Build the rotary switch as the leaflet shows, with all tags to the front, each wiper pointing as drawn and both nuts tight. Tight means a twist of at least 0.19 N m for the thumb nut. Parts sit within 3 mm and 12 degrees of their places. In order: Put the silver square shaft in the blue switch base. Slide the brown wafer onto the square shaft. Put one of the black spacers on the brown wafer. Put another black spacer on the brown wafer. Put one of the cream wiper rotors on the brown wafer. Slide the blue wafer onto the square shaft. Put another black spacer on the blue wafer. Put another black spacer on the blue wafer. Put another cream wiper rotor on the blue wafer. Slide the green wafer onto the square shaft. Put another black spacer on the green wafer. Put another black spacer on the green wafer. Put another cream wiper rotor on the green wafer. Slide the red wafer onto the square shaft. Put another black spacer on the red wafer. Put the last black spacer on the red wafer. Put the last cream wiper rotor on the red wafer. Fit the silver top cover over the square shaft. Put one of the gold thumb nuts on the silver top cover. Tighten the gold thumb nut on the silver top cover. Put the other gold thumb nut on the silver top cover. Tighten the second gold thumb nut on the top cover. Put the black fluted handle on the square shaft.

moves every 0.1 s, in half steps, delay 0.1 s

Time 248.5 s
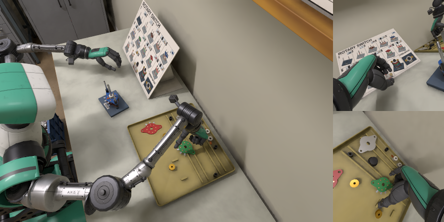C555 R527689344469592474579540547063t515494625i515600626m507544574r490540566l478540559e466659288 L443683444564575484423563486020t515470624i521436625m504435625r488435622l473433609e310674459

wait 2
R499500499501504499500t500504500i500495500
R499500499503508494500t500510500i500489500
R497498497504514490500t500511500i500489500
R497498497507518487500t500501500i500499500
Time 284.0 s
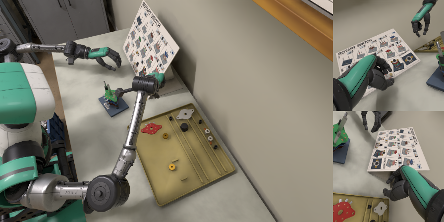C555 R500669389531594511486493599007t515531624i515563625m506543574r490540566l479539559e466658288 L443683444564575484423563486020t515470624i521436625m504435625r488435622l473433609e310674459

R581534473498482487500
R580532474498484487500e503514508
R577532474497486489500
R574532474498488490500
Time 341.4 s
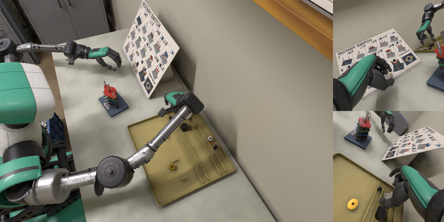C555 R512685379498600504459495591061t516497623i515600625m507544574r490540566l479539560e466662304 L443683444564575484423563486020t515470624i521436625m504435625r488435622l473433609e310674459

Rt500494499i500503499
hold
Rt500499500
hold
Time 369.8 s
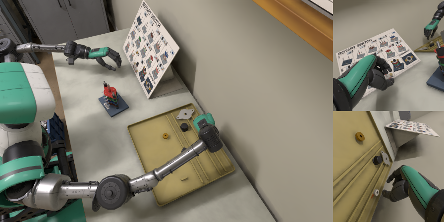C555 R549688357545587521458500591014t515527625i515567626m506543574r490540566l479539559e467666292 L443683444564575484423563486020t515470624i521436625m504435625r488435622l473433609e310674459

R520512488
R507516493
R501522496
R501522499
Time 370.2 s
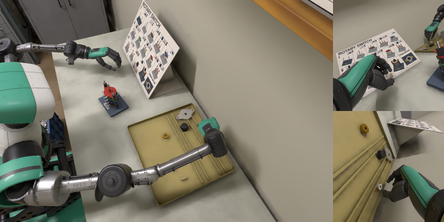C555 R552691354545587521457500590014t515527625i515567626m506543574r490540566l479539559e467665300 L443683444564575484424563486020t515470624i521436625m504435625r488435622l473433609e310674459

R501518499
R500516497
R500512497
R500510497
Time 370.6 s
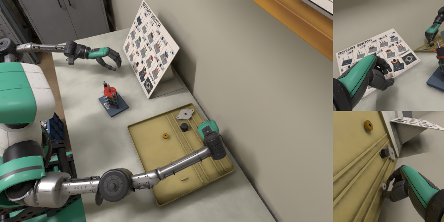C555 R552695354545587521457501590014t515527625i515567626m506543574r490540566l479539559e468668297 L443683444564575484423563486020t515470624i521436625m504435625r488435622l473433609e310674459

R500506500
R500504500
R500502500
hold
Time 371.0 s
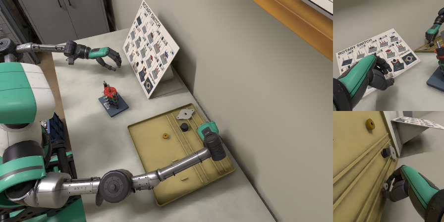C555 R553697354545587521457500590014t515527625i515567626m506543574r490540566l479539559e468669297 L443683444564575484423563486020t515470624i521436625m504435625r488435622l473433609e310674459

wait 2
R499500499t500505500i501494500
R499502499
Rt499505500i500494500
Rt500501500i500499500
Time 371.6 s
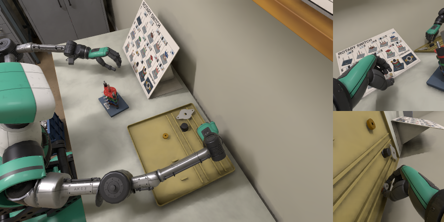C555 R553697354545587521457500590009t515530625i516563626m506543574r490540566l479539559e468669296 L443683444564575484423563486020t515470624i521436625m504435625r488435622l473433609e310674459

Rt500505498i500495498m500500499r500500499
Rt501509497i501490497m500500497r500500497l500501498
Rt502512496i502488496l501500497
Rm500500497r500500497l501501497
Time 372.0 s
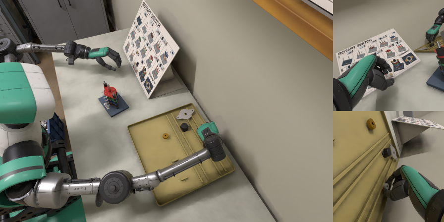C555 R553697354545587521457500590007t515531624i515562625m506543573r490540565l479539559e468669296 L443683444564575484423563486020t515470624i521436625m504435625r488435622l473433609e310674459

R500496500t501511497m500500497r500500497l501501498
R500486500m500500497l500500498
R497472500m500500497r500500497l500500498
R496456502500502500500
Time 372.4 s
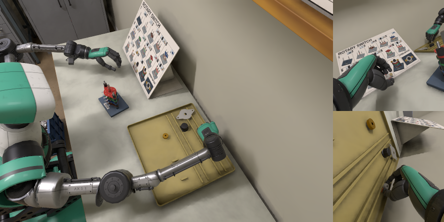C555 R553697354545587521457500590007t515531624i516561625m506544569r490540561l479540555e468669297 L443683444564575484423563486020t515470624i521436625m504435625r488435622l473433609e310674459

R493446502500506500500m500500497r500501497l500501498
R478444509500510500500e496482455
R461450515500514500500
R440456523501518501500m500500497r500501498l500501498
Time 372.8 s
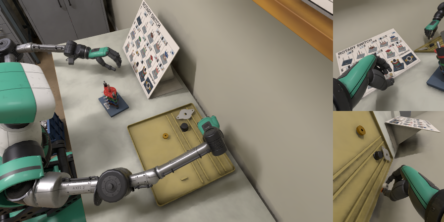C555 R551686355546586519461501592007t515531624i516561625m506544566r490541559l479540553e467665294 L443683445564575484424563486020t515470624i521436625m504435625r488435622l473433609e310674459

R423452534503520500500
R412460540500520500500t502509498i501491498m500501498r500501498
R412466540500520500500t502511497i501490497m500501499r500501499l500501499
R416470539501520501500
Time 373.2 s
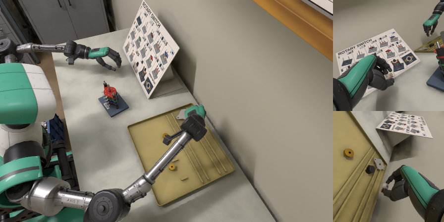C555 R536677361549586513474500597007t515531624i516561625m506544563r490542557l478541551e465664279 L443683444564575484424563486020t515470624i521436625m504435625r488435622l473433609e310674459

R419468536501522501500t501511497r500501499e488476478
R417468534501522501500e490472488
R416470536500522500500e491470495
R415474537499522501500
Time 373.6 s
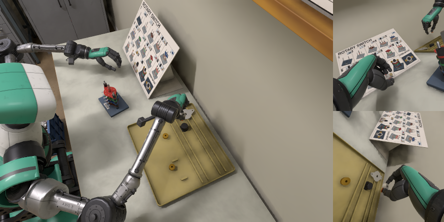C555 R519671368550586505489500599007t515531624i516561625m507545563r490543556l478542550e463659274 L443683444564575484423563486020t515470624i521436625m504435625r488435622l473433609e310674459

R415478537499522501500
R415474540501522501500
R413474539501522501500
R412476540500522500500
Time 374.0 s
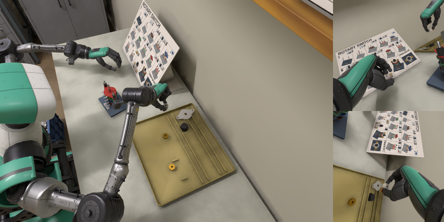C555 R499665377550587496507500600007t515531624i516561625m507545563r490543556l478542550e462652278 L443683444564575484423563486020t515470624i521436625m504435625r488435622l473433609e310674459

R413480542500522500500e493456543
R416484542499522501500e490454548
R415484540499522501500e486454553
R413488539500522500500e484458557
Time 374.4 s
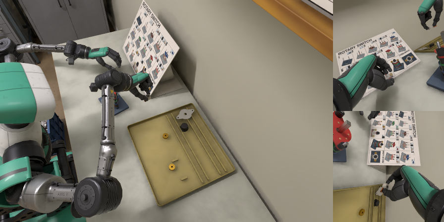C555 R484662384549587489521500598007t515531624i516561625m507545563r490543556l478542550e461645285 L443683444564575484424563486020t515470624i521436625m504435625r488435622l473433609e310674459

R415488537500522500500e482460560
R417488537500524500500e477458564
R420498537500526500500e472460570
R424500536500530500500t501510497i501491497
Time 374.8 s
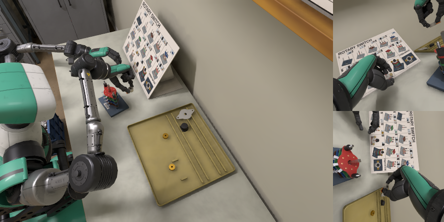C555 R466660391546587481537500593007t515531624i516561625m507545563r490543556l478542550e457636298 L443683444564575484423563486020t515470624i521436625m504435625r488435622l473433609e310674459

R427502533500532500500t501511497i501489497
R434500528500530500500
R441500527500526500500
R454496522500518500500t501510498i502490497
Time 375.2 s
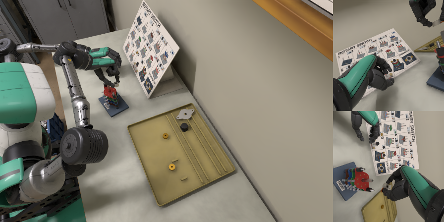C555 R451660398541587472556500583007t515531624i515561625m507545563r490543556l478542550e449629313 L443683445564575484423563486020t515470624i521436625m504435625r488435622l473433609e310674459

R465494516t500506499i501494498l500500501
R480498509500502500500t500504499i500496499m500500502r500500502l501499502
R492506503i500496499r500499502
R499512499m500500503r500499503l501499502
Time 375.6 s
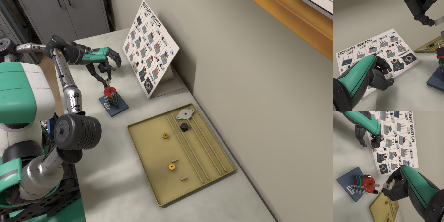C555 R443659401539587469563500578008t515531625i515562625m507545563r490543556l478542551e444627320 L443683444564575484423563486020t515470624i521436625m504435625r488435622l473433609e310674459

R500514497
R499512499e500498497
R499508499
R499504499
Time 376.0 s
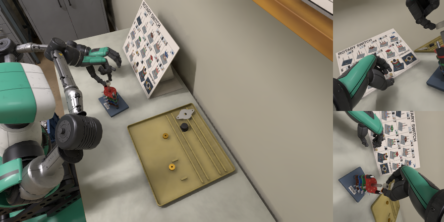C555 R443662401539587469563500578008t515531624i515562626m507544566r490542559l479541553e445628320 L443683444564575484423563486020t515470624i521436625m504435625r488435622l473433609e310674459

R500502500
R500502500
hold
hold
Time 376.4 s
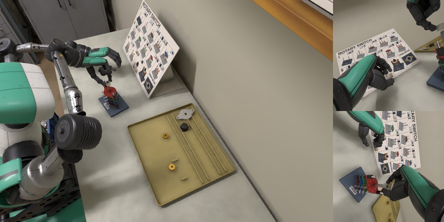C555 R443663401539587469563500578008t515531624i515562626m507544566r490542559l479541553e445627320 L443683444564575484423563486020t515470624i521436625m504435625r488435622l473433609e310674459

R500500500
R499500501
R494500503
hold
hold
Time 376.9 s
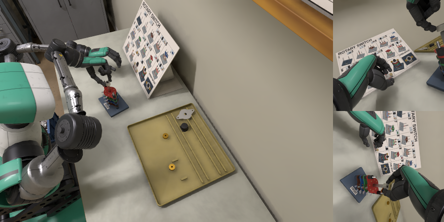C555 R442663402539587469563500578008t515531624i515562626m507544566r490542559l479541553e445628320 L443683444564575484423563486020t515470624i521436625m504435625r488435622l473433609e310674459

R500500500
R500502500
R500504500
hold
R500502500
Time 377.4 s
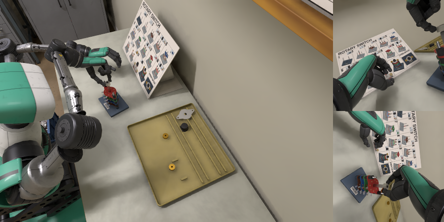C555 R442664402539587469563500578008t515531624i515562626m507544566r490542559l479541553e445628321 L443683444564575484423563486020t515470624i521436625m504435625r488435622l473433609e310674459

hold
R499502501
hold
R497504500
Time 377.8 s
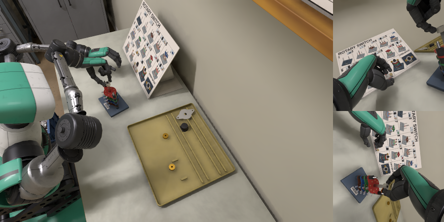C555 R442664402539587469563500578008t515531624i515562626m507544566r490542559l479541553e445628321 L443683444564575484423563486020t515470624i521436625m504435625r488435622l473433609e310674459

R499506499
R500508500
R500506500
R500508500
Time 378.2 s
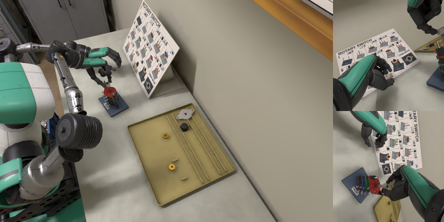C555 R442665402539587469563500578008t515531624i515562626m507544566r490542559l479541553e445628321 L443683444564575484423563486020t515470624i521436625m504435625r488435622l473433609e310674459

R499508499
R499506499
hold
hold
